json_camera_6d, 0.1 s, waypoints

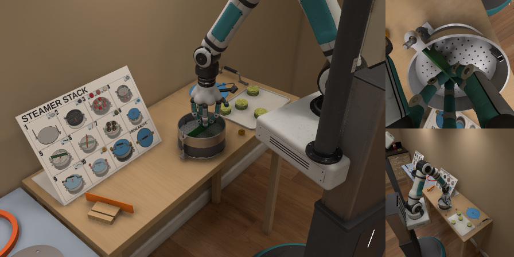R 46 -25 1395, 0 83 55, -67 41 -62, 80, tips 0 -119 127, 7 -3 146, 8 9 149, -8 9 149, -7 -4 146. Base. Camera 1763, -2 -81 -58
{"arm": {"position": [0.046, -0.025, 1.395], "rotation": [0.744, 0.370, -0.556, -0.668, 0.408, -0.623], "gripper": 0.080, "thumb": [0.000, -0.119, 0.127], "index": [0.007, -0.003, 0.146], "middle": [0.008, 0.009, 0.149], "ring": [-0.008, 0.009, 0.149], "little": [-0.007, -0.004, 0.146]}, "base": [0.000, 0.000, 0.000]}

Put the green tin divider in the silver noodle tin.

{"arm": {"position": [0.046, -0.023, 1.396], "rotation": [0.744, 0.371, -0.556, -0.668, 0.408, -0.622], "gripper": 0.065, "thumb": [0.000, -0.119, 0.127], "index": [-0.005, 0.000, 0.137], "middle": [0.004, 0.006, 0.146], "ring": [-0.002, 0.005, 0.146], "little": [0.004, 0.000, 0.138]}, "base": [0.001, -0.001, 0.000]}
